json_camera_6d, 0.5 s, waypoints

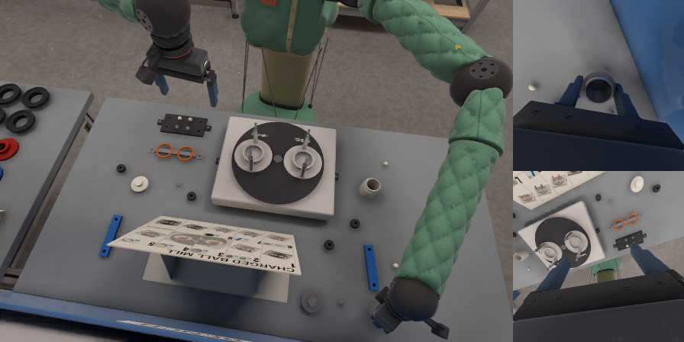R -153 -173 665, -1 45 90, -96 -26 12, 110. L 332 368 754, 11 57 82, -78 56 -29, 55. Base. Camera 903, 0 -45 -89
{"right": {"position": [-0.153, -0.173, 0.665], "rotation": [-0.283, 0.858, -0.429, -0.959, -0.256, 0.121], "gripper": 0.110}, "left": {"position": [0.332, 0.368, 0.754], "rotation": [0.618, 0.606, -0.500, -0.779, 0.559, -0.285], "gripper": 0.055}, "base": [0.000, 0.000, 0.000]}

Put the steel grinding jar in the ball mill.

{"right": {"position": [-0.153, -0.174, 0.665], "rotation": [-0.283, 0.858, -0.430, -0.959, -0.256, 0.121], "gripper": 0.110}, "left": {"position": [0.307, 0.247, 0.753], "rotation": [0.482, 0.689, -0.542, -0.872, 0.438, -0.218], "gripper": 0.045}, "base": [0.000, 0.000, -0.001]}
